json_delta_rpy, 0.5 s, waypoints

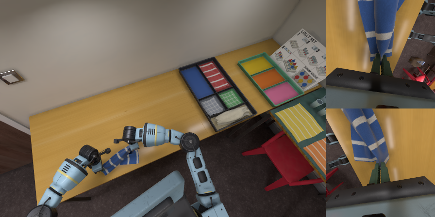R 568 -39 895, 0 0 -100, 100 0 0, 5. L 521 190 845, -26 0 -97, -97 1 26, 6. Base. Camera 251 -48 1943, 41 -22 -89, -41 -91 4

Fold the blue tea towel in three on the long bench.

{"right": {"position": {"x": -5.1, "y": 0.5, "z": -1.6}, "rotation": {"roll": 0.0, "pitch": 0.1, "yaw": 0.0}, "grip": 0.02}, "left": {"position": {"x": -8.1, "y": -0.1, "z": -2.8}, "rotation": {"roll": 0.5, "pitch": -3.5, "yaw": -0.2}, "grip": 0.03}, "base": {"forward": 0.1, "left": 0.0, "turn_left": 0.0}}
